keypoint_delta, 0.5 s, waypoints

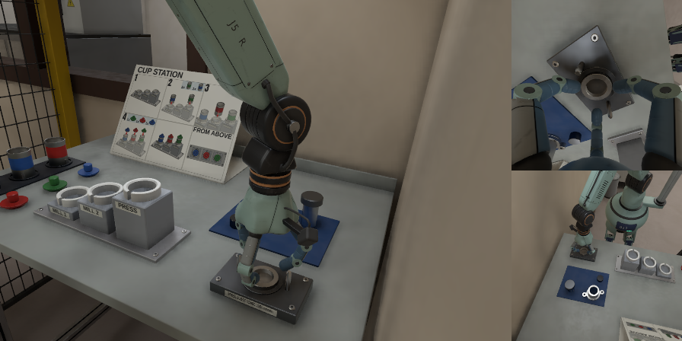R 31 365 439, 0 100 0, -100 0 -8, 51, tips 0 -34 135, 29 16 134, -28 17 134. Camera 1259, 2 40 92, 100 -5 0

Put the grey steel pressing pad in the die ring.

R498462509504499501495499500t500500500i500500500m499501501
